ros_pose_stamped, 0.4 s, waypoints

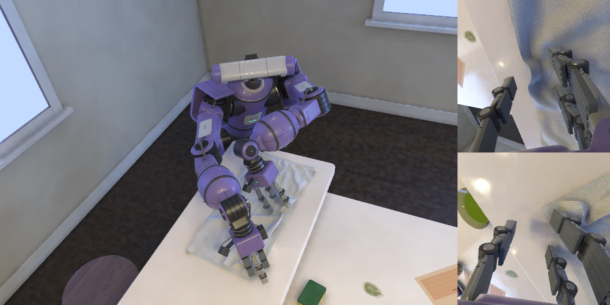R 861 -282 33, 35 15 -92, -94 3 -35, 50. L 639 -117 47, 36 32 -88, -65 -58 -48, 52. Camera 1471 -482 1111, -73 18 -66, 32 94 -10
right_pose: {position: {x: 0.8607, y: -0.2821, z: 0.0330}, orientation: {x: -0.694, y: 0.693, z: -0.074, w: 0.180}}
right_gripper: {position: 0.0495}
left_pose: {position: {x: 0.6392, y: -0.1167, z: 0.0468}, orientation: {x: -0.884, y: 0.396, z: -0.101, w: 0.228}}
left_gripper: {position: 0.0517}

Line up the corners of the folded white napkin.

right_pose: {position: {x: 0.8614, y: -0.2825, z: 0.0320}, orientation: {x: -0.694, y: 0.693, z: -0.074, w: 0.181}}
right_gripper: {position: 0.0494}
left_pose: {position: {x: 0.6406, y: -0.1089, z: 0.0877}, orientation: {x: -0.908, y: 0.405, z: -0.043, w: 0.097}}
